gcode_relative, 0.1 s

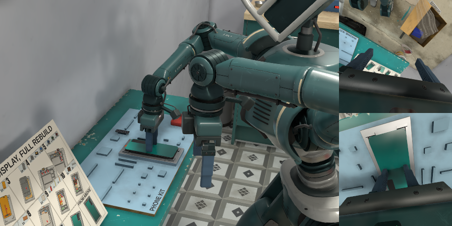R 378 -294 825, 0 0 -100, 34 94 0, 40. L 306 282 1098, 0 0 -100, 0 100 0, 110. Base. Camera 456 1147 1625, -8 -90 -43, -100 7 4

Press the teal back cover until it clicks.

T1 G91 G1 X0.0 Y0.0 Z-0.3
